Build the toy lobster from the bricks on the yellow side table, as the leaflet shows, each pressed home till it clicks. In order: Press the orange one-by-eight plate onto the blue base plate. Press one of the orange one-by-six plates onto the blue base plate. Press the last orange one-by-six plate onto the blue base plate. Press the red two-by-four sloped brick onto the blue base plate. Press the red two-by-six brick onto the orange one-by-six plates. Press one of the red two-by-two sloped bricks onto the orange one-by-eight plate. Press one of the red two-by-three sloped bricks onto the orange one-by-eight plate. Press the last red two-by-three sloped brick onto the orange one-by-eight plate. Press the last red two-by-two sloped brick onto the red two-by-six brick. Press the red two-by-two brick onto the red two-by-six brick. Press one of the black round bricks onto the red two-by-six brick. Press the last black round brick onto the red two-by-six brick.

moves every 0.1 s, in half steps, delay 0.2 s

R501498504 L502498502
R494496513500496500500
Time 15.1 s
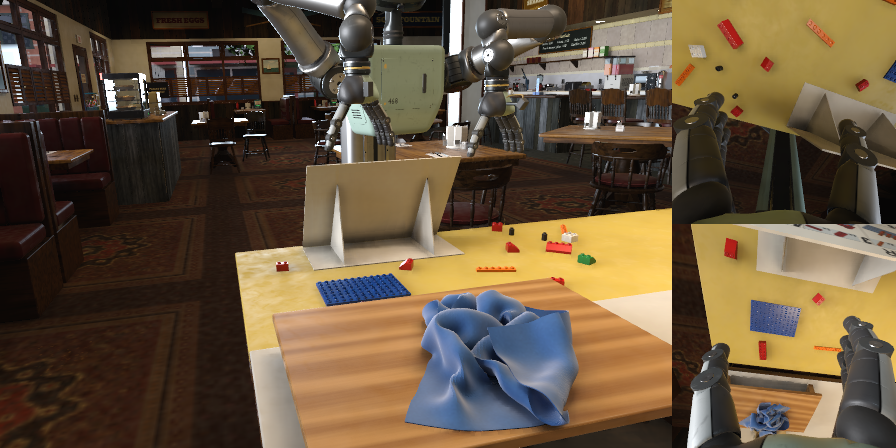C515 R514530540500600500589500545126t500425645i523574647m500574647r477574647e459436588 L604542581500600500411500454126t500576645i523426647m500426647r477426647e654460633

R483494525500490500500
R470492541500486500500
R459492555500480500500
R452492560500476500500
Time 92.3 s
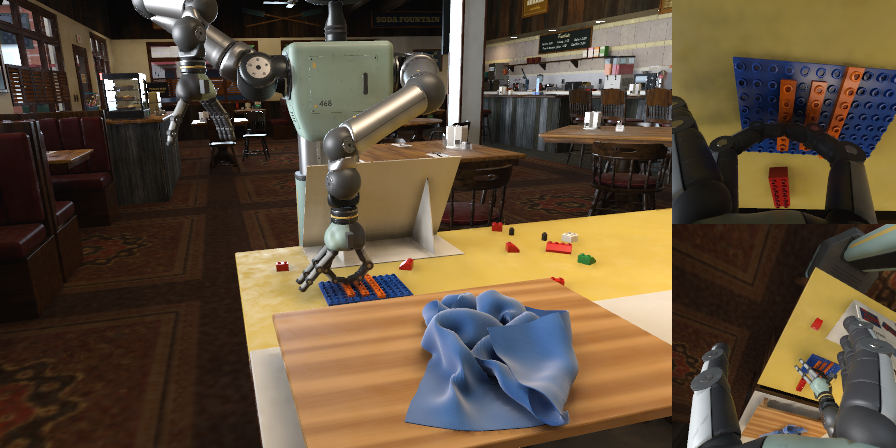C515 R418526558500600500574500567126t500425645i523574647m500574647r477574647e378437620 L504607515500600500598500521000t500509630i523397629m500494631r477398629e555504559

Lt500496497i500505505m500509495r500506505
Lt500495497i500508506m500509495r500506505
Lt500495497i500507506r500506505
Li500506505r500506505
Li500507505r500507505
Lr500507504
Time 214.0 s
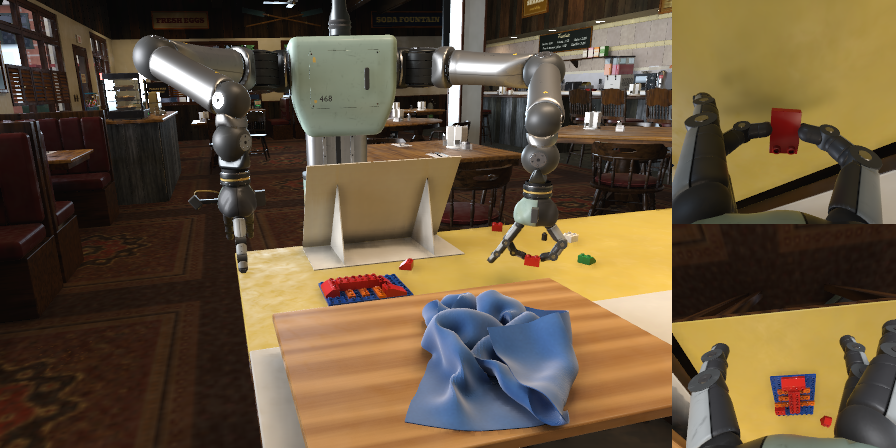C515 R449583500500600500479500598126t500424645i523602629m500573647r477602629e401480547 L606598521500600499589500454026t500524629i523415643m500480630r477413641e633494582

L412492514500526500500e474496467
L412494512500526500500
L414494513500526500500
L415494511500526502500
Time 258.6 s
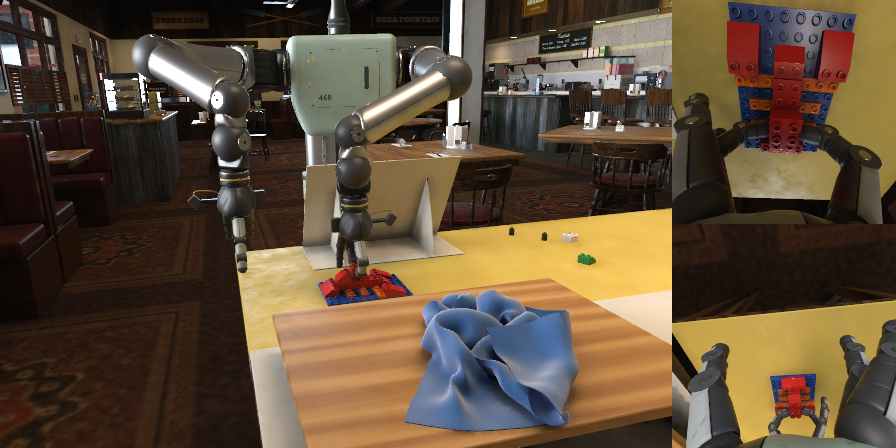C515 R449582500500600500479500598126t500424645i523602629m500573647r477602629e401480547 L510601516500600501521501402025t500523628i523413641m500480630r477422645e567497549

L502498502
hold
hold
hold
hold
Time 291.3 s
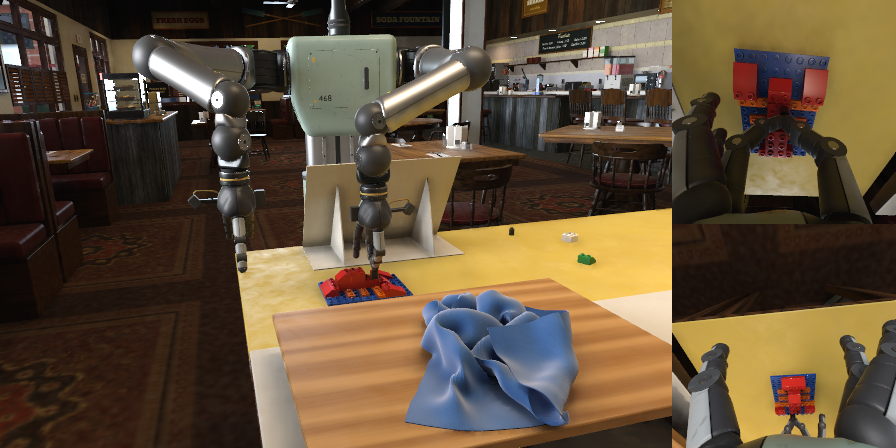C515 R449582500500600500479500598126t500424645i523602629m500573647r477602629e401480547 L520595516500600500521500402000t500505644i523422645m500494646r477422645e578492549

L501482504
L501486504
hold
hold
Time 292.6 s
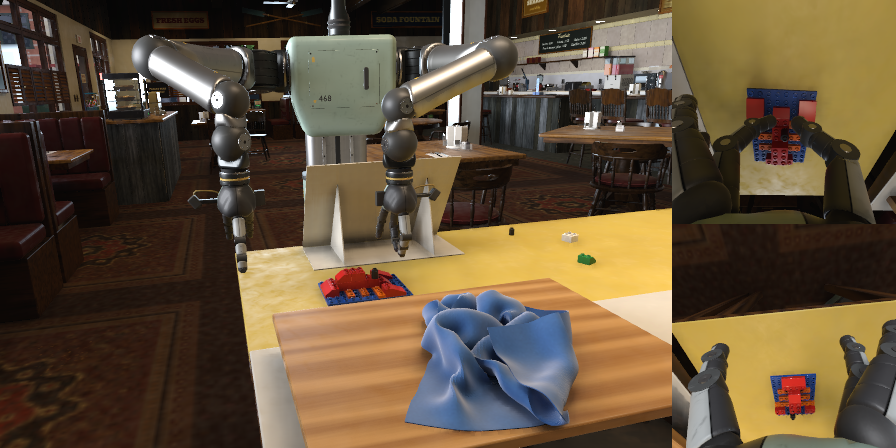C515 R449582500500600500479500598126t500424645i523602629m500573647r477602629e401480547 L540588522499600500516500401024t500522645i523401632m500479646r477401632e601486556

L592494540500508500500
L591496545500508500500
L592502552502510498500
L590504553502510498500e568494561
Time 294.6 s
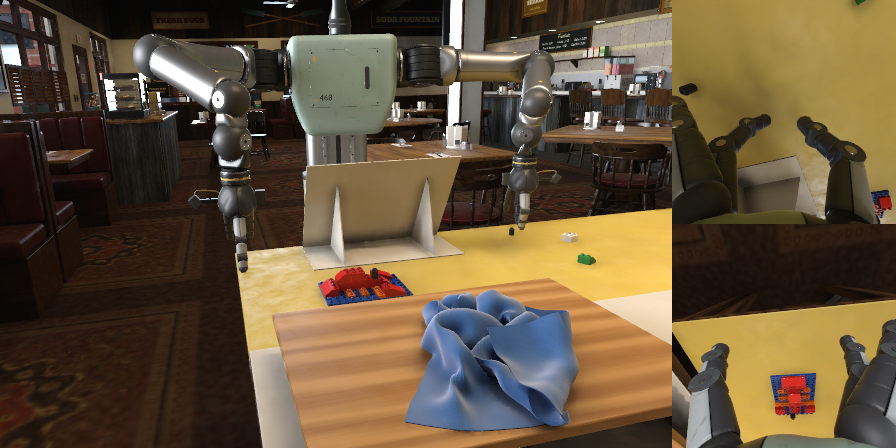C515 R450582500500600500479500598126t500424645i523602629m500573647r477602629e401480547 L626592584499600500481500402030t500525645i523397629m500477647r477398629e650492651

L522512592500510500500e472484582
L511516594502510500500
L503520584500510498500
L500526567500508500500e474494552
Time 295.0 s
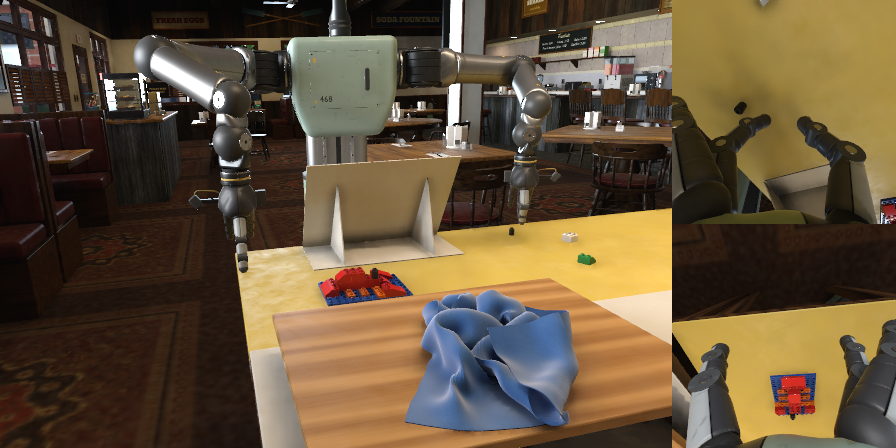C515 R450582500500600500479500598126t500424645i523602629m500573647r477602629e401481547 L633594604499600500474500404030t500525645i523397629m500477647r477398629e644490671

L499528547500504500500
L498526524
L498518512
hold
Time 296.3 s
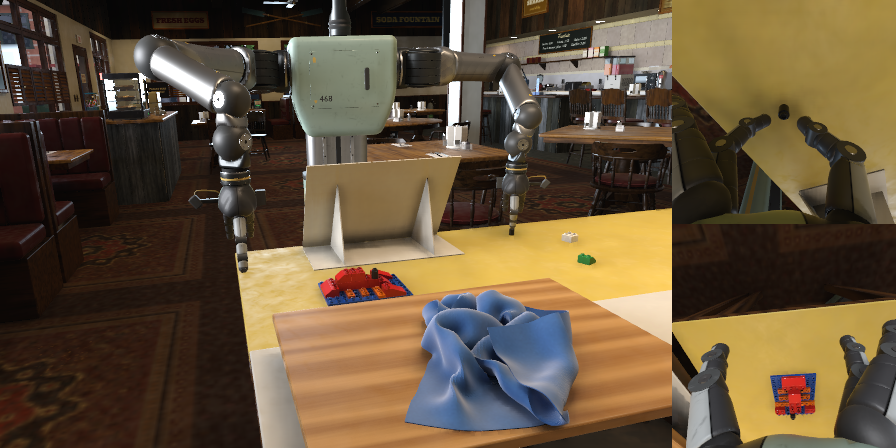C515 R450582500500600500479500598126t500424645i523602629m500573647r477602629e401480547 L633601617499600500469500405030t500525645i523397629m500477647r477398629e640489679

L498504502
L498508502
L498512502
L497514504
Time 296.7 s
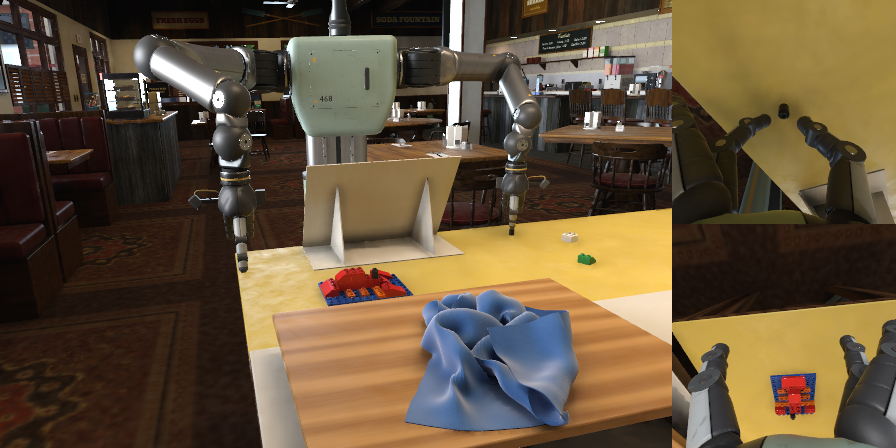C515 R450582500500600500479500598126t500424645i523602629m500573647r477602629e401480547 L632602617499600501469500405030t500525645i523397629m500477647r477398629e640489678

L497516504
L498516502
L498512502e503508494
L498506502
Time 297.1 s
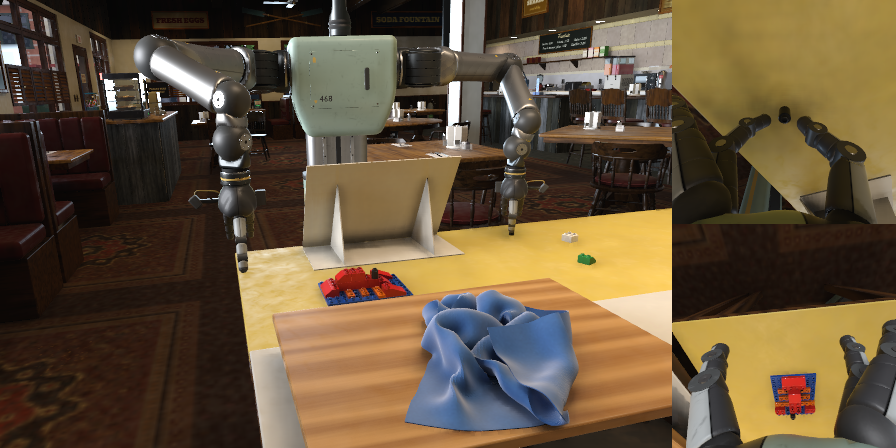C515 R450582500500600500479500598126t500424645i523602629m500573647r477602629e401480547 L632606618499600500469500405030t500525645i523397629m500477647r477398629e641489676

hold
hold
hold
Lt500497500m500504500
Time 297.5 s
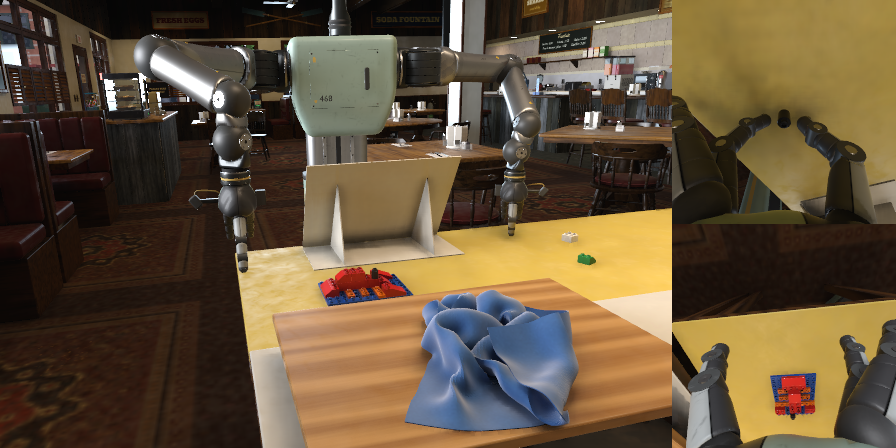C515 R450582500500600500479500598126t500424645i523602629m500573647r477602629e401480547 L632607618499600500469500405030t500525645i523397629m500477647r477398629e641490676

Lt500495500m500505500
Lm500505500
Lt500495500m500506500
Lt500495500m500505500
Lt500495500m500506500
Lt500495500m500506500
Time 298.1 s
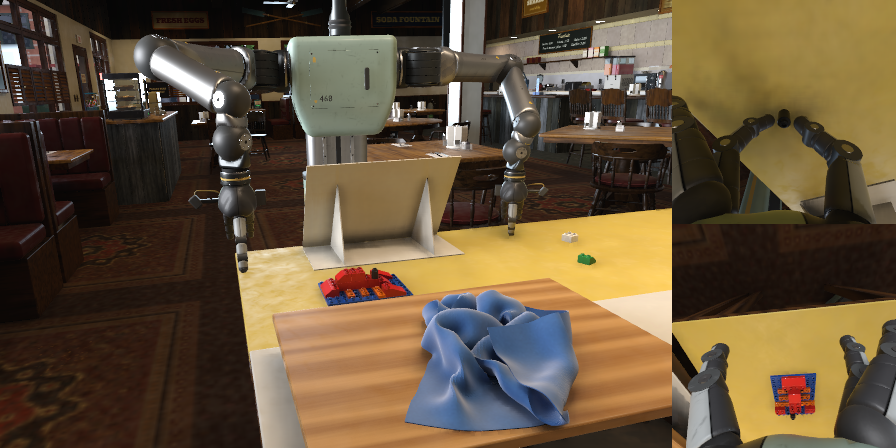C515 R450582500500600500479500598126t500424645i523602629m500573647r477602629e401480547 L632607618499600500469500405019t500520645i523397629m500483647r477398629e641490676

Lt500495500m500506500
Lt500498499m500504498
Lt500495498i500502502m500509496r500504504
Lt500494497i500507506m500511494r500506505
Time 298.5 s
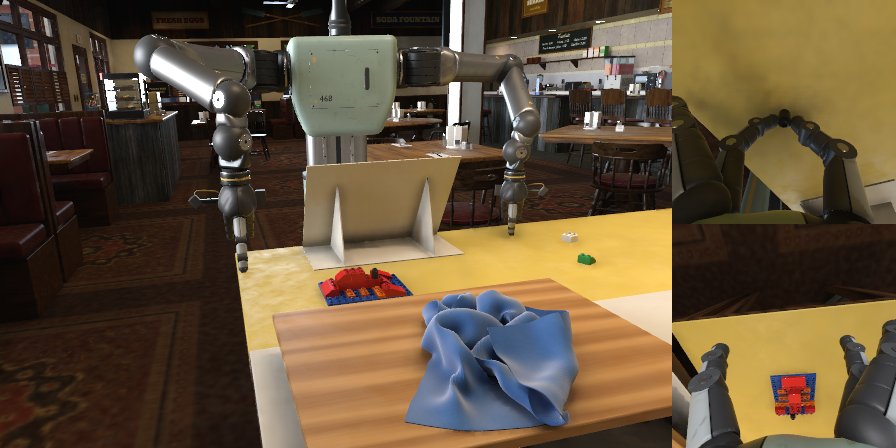C515 R450582500500600500479500598126t500424645i523602629m500573647r477602629e401480547 L632607618499600500469500405012t500516645i523397629m500487648r477398629e641490676

Li500508506
Lt500492497i500508506m500511495r500506505
Li500506505m500511496r500506505
Li500507504r500507505
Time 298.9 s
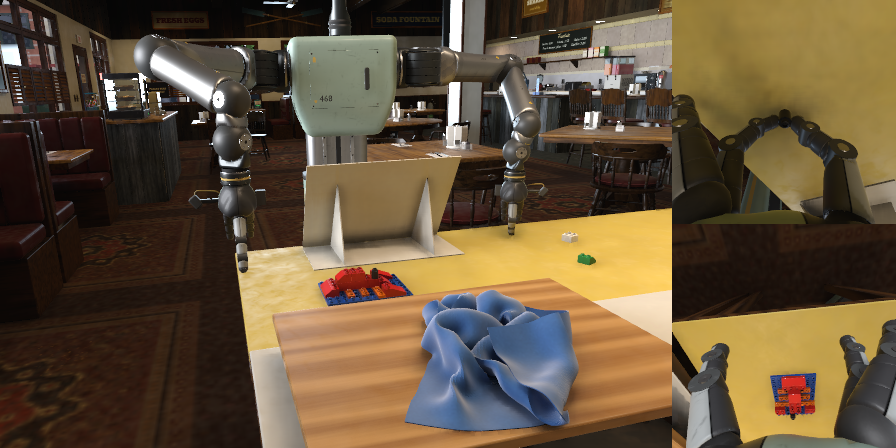C515 R450582500500600500479500598126t500424645i523602629m500573647r477602629e401480547 L632607618499600501469500405010t500516645i523405636m500488646r477403634e641490676

Li500507504r500507505
Li500507504
Lt500493498i500507504r500505503
L498492502i500507504
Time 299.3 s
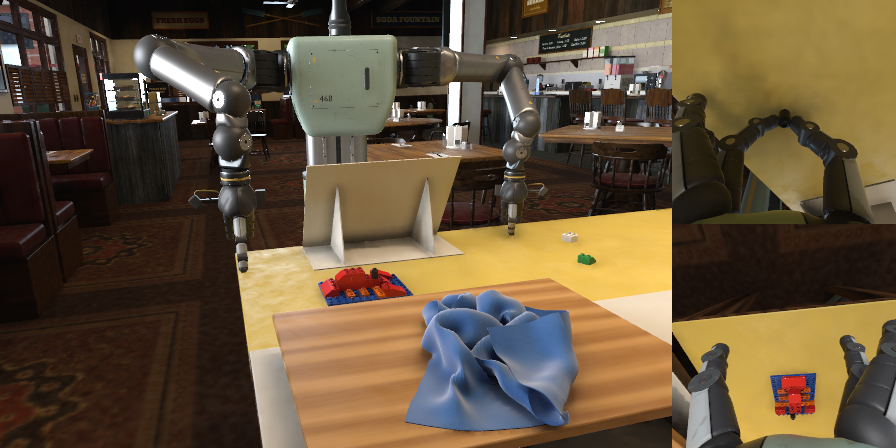C515 R450582500500600500479500598126t500424645i523602629m500573647r477602629e401480547 L632607618499600500469500405010t500515645i523413640m500487646r477411640e641490676

L498488502i500507504
L499484504r500503502
L500482502
L500482502
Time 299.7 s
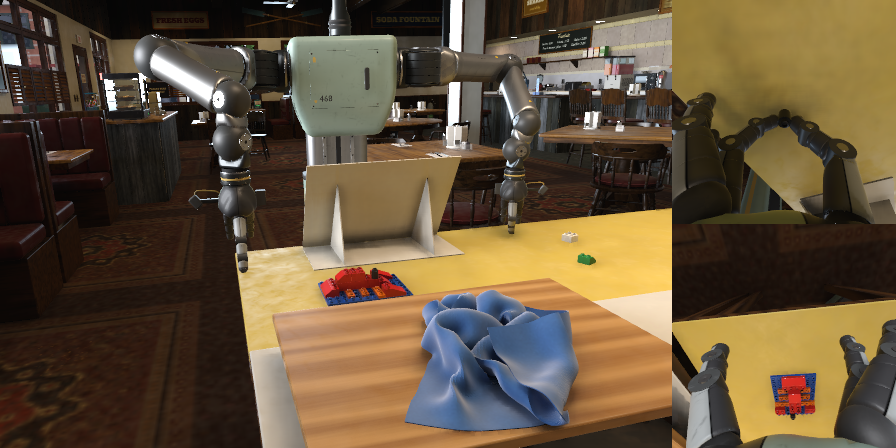C515 R450582500500600500479500598126t500424645i523602629m500573647r477602629e401480547 L632605618499600500469500405010t500515645i523420645m500487647r477415642e641490677

L500486502r500500499
L498490502
L498494502
Lr500504502
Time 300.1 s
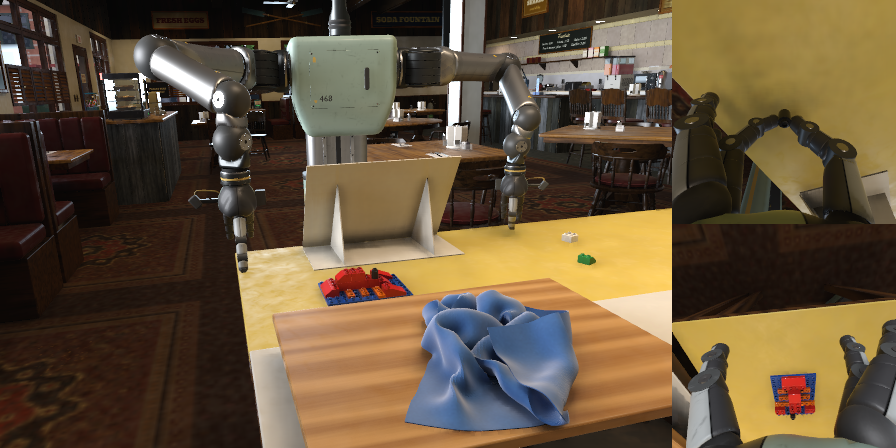C515 R450582500500600500479500598126t500424645i523602629m500573647r477602629e401480547 L632602618499600500469500405010t500515645i523421645m500487647r477416643e640489679

Lt500493497r500506503
hold
hold
L502482488500502500500
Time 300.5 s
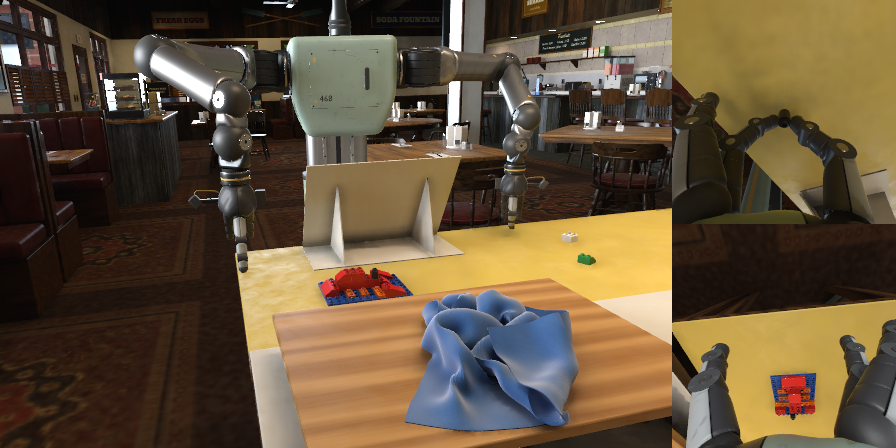C515 R450582500500600500479500598126t500424645i523602629m500573647r477602629e401480547 L632602618499600501469500405010t500515645i523421645m500487647r477421644e640489679

L505466472500506500500
L504456454500510500500e516504470
L503454440500514500500
L499464427500518500500
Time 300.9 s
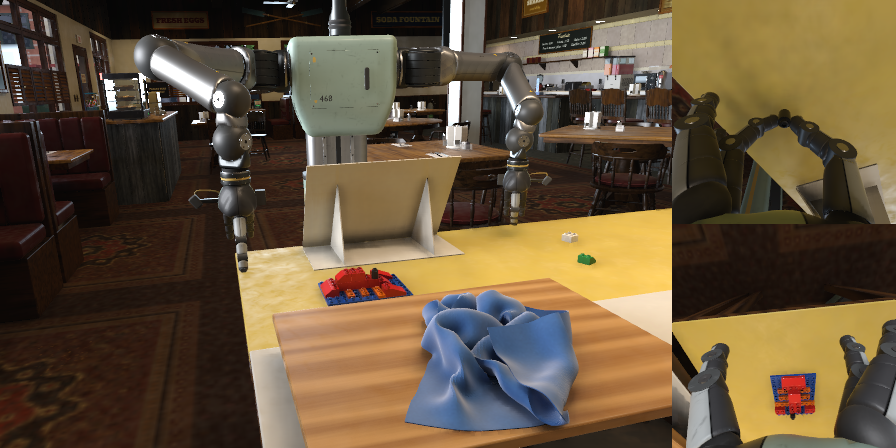C515 R450582500500600500479500598126t500424645i523602629m500573647r477602629e401480547 L633596612499600500465500406010t500515645i523421645m500487647r477422645e642489676

L497480420500520500500
L492486413500522500500
L488488412500522500500
L479492417500522500500
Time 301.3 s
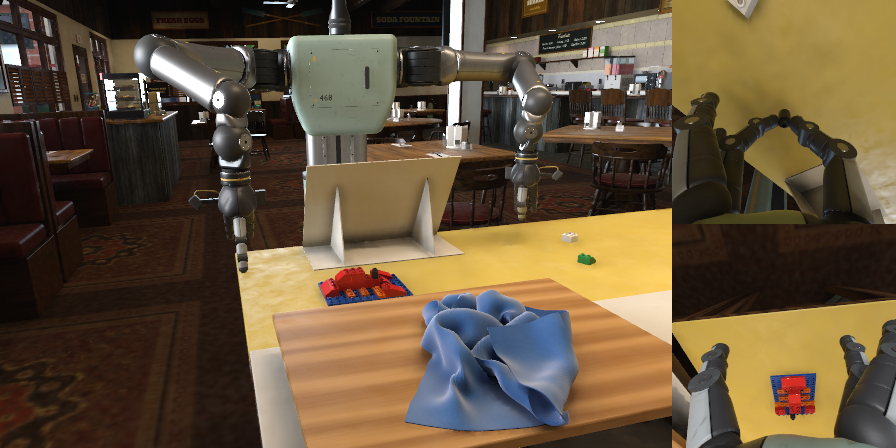C515 R450582500500600500479500598126t500424645i523602629m500573647r477602629e401480547 L633591594499600500452500412010t500515645i523421645m500487647r477422645e648489659

L466494418500522500500
L453496422500520500500
L449494423498520498500
L448494427498520500500
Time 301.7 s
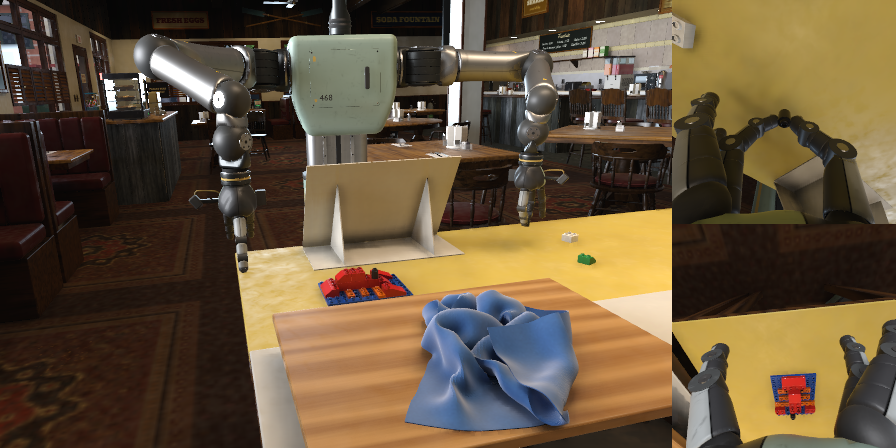C515 R450582500500600500479500598126t500424645i523602629m500573647r477602629e401480547 L626590576499600501438500421010t500515645i523421645m500487647r477422645e652489638

L446494429500520500500
L443494436500520500500e487494404
L436494441498522500500
L430492448498524500500
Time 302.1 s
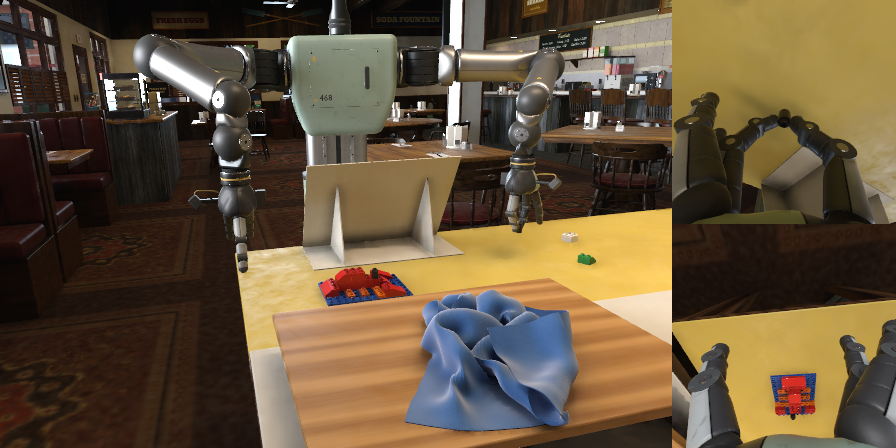C515 R450582500500600500479500598126t500424645i523602629m500573647r477602629e401480547 L614589560499600501427500432010t500515645i523421645m500487647r477422645e650489617

L421496455500526500500
L420496461500526500500
L418496460500526500500
L420496461500526502500
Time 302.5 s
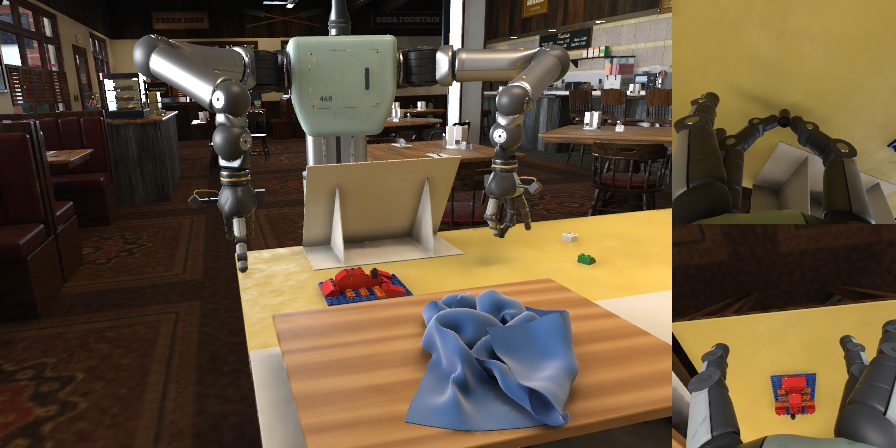C515 R449582500500600500479500598126t500424645i523602629m500573647r477602629e401480547 L598588550500600501415500447010t500515645i523421645m500487647r477422645e644489599

L422496461500526502500
L423496463498526500500
L420496461498528500500e441484422
L418498460500528500500e433474420
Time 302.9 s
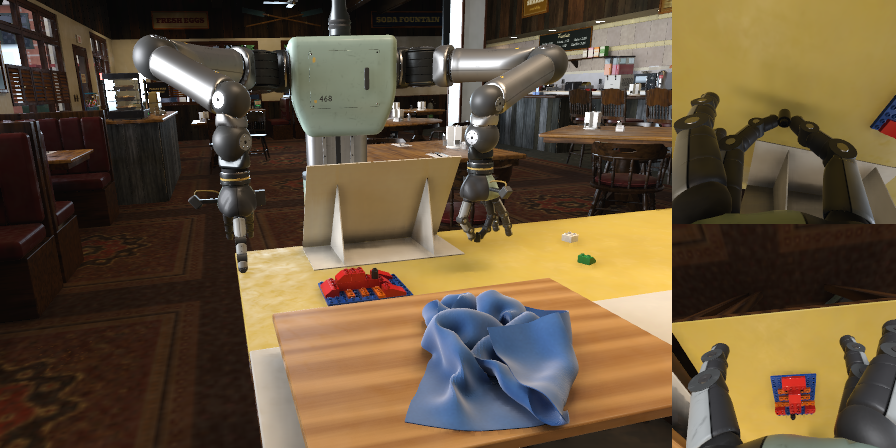C515 R449582500500600500479500598126t500424645i523602629m500573647r477602629e401480547 L581588541500600501406500465010t500515645i523421645m500487647r477422645e634490583

L418498460500526500500
L419498465500526500500
L419496467498526502500
L416498468498526502500
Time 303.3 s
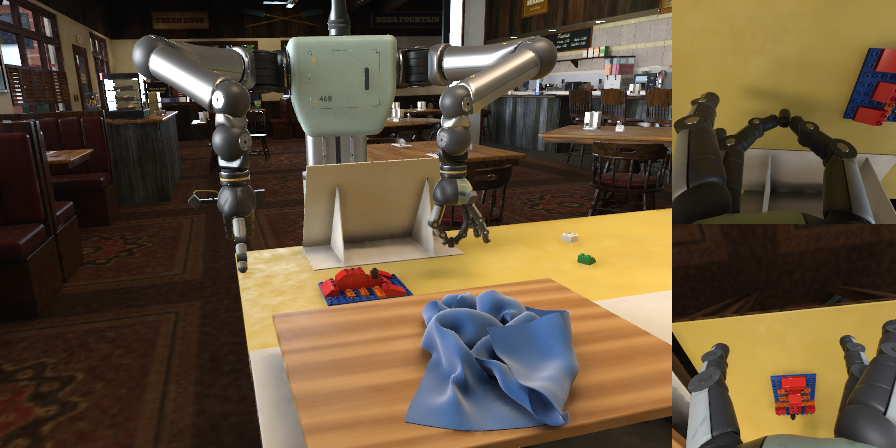C515 R449582500500600500479500598126t500424645i523602629m500573647r477602629e401480547 L563588532500600501401501485010t500515645i523421645m500487647r477422645e619487567

L417502474500526500500
L416504480500524500500e423500455
L415504486500524500500
L414506490498524500500
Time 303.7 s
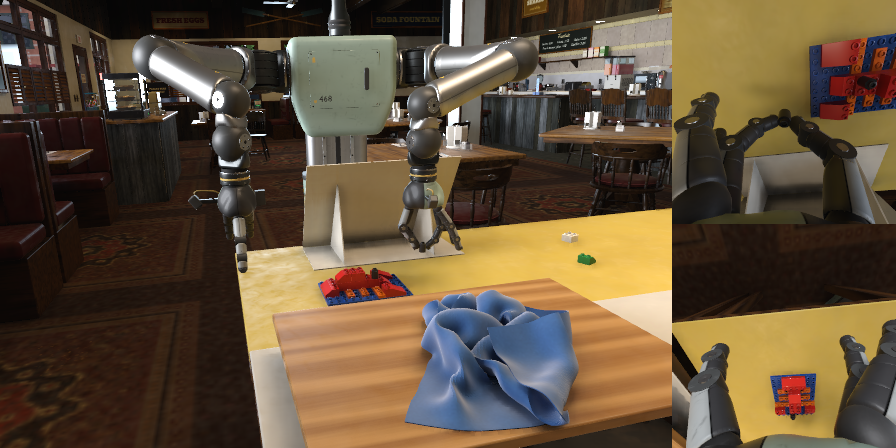C515 R449582500500600500479500598126t500424645i523602629m500573647r477602629e401480547 L544588526500600501400500504010t500515645i523421645m500487647r477422645e603487557

L416508492498522502500
L428512493500518502500
L442514493500514500500
L461518493
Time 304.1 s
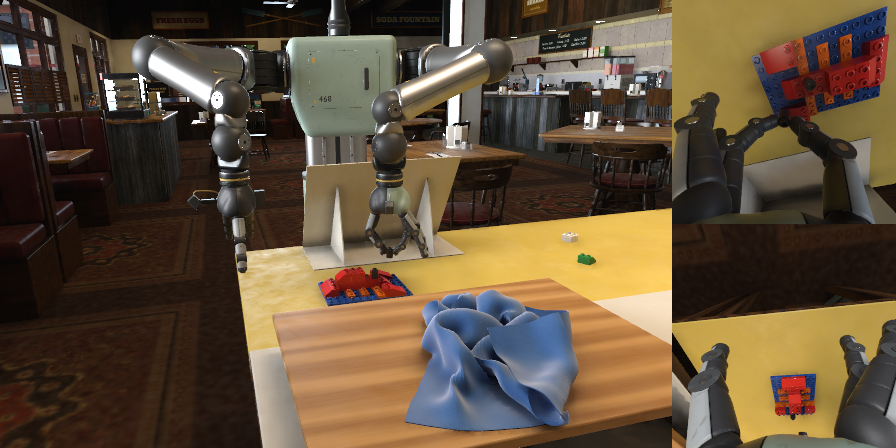C515 R449582500500600500479500598126t500424645i523602629m500573647r477602629e401480547 L526590523500600501402500520010t500515645i523421645m500487647r477422645e587489551

L477518494
L490512498
hold
hold
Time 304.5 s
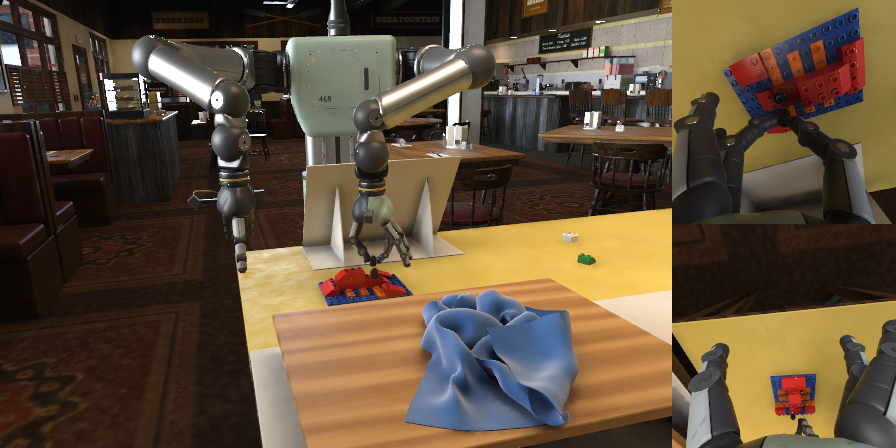C515 R449582500500600500479500598126t500424645i523602629m500573647r477602629e401480547 L520594522501600501403500524010t500515645i523421645m500487647r477422645e580491549

hold
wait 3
L504498501
hold
L504498503
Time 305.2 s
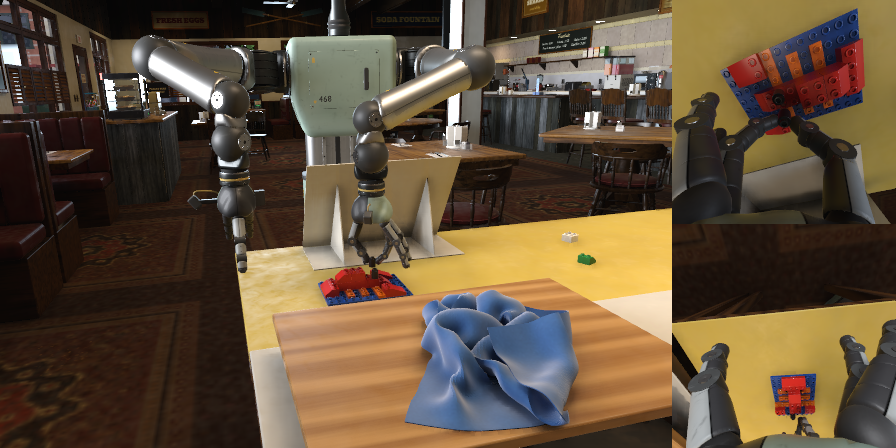C515 R449582500500600500479500598126t500424645i523602629m500573647r477602629e401480547 L520594522501600501403500523010t500515645i523421645m500487647r477422645e580491549

hold
hold
L502500502
L502504500
L502508500
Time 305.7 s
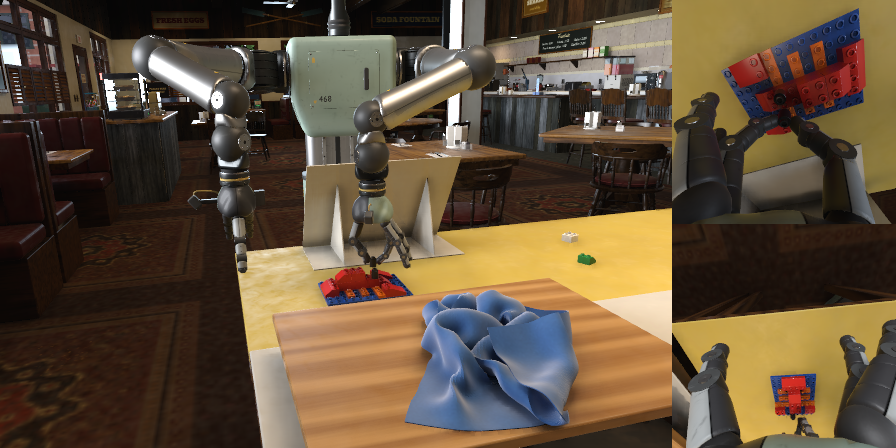C515 R449582500500600500479500598126t500424645i523602629m500573647r477602629e401480547 L520594522500600501403500523010t500515645i523421645m500487647r477422645e580491550

L502508500
L502508500
L500508500500502500500
L500506500
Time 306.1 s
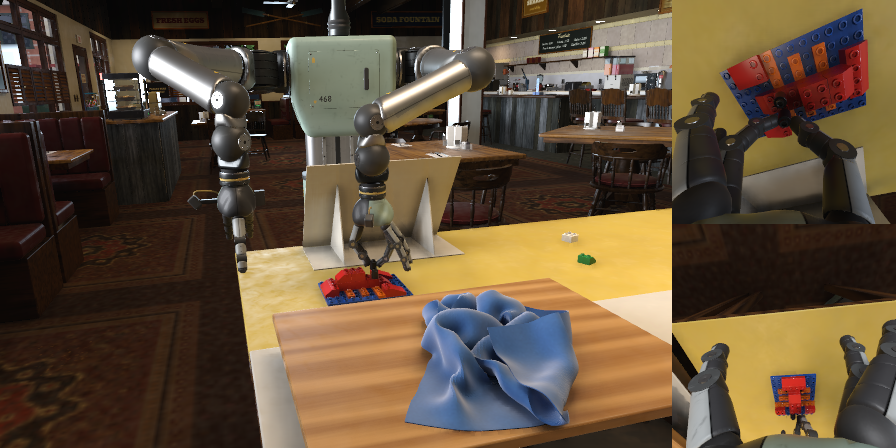C515 R449582500500600500479500598126t500424645i523602629m500573647r477602629e401480547 L520596521501600501403500523010t500515645i523421645m500487647r477422645e580492549

hold
L502500502
hold
hold
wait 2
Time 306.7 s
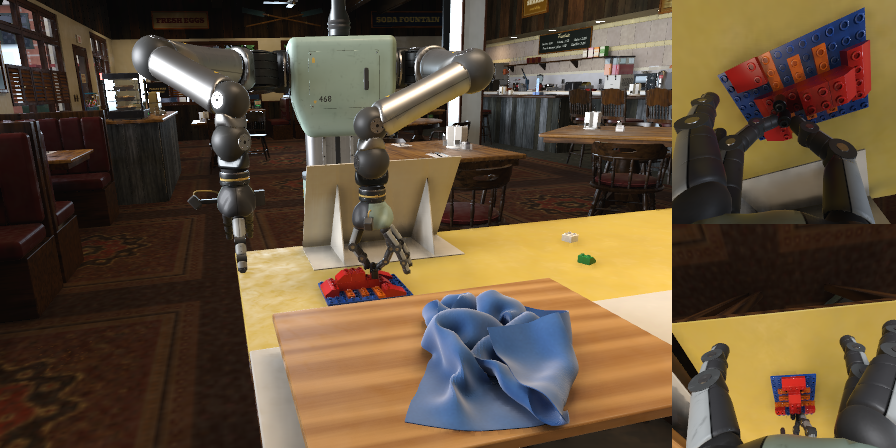C515 R449582500500600500479500598126t500424645i523602629m500573647r477602629e401480547 L520597521501600501403500524010t500515645i523421645m500487647r477422645e579493549

L500498500
L500500500
hold
L502502502
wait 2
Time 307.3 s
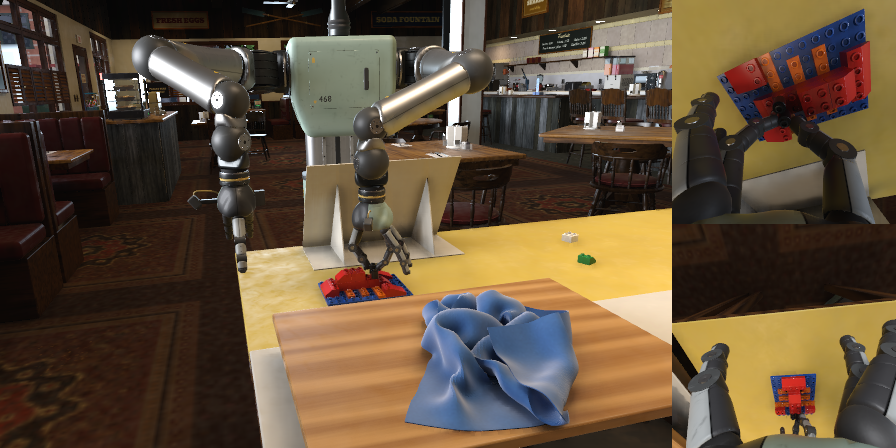C515 R449582500500600500479500598126t500424645i523602629m500573647r477602629e401480547 L520598521501600501403500524010t500515645i523421645m500487647r477422645e579493549

L502500502
hold
L502502502
hold
L502500502
